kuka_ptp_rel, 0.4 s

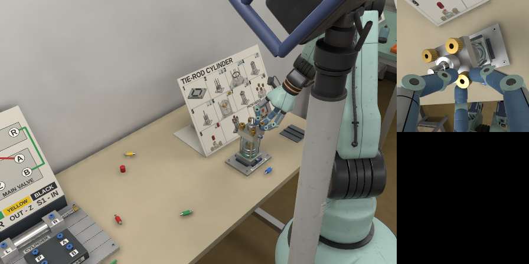R joints 36 18 125 48 44 61, 388 -133 165, 29 38 -88, -64 -61 -47, 16, tips 0 -15 146, 15 9 147, -14 5 146. Torso joints 320. Base. Camera -307 653 916, 64 -47 -61, -60 -80 0

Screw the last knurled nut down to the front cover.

PTP_REL {A1 0.04, A2 -0.24, A3 0.37, A4 0.37, A5 -0.11, A6 46.89}
GRIP(0.9)
SET_thumb({thumb_x 0.0, thumb_y -1.2, thumb_z 0.2})
SET_index({index_x 0.0, index_y -0.6, index_z 0.0})
SET_middle({middle_x 3.5, middle_y -0.5, middle_z -1.3})
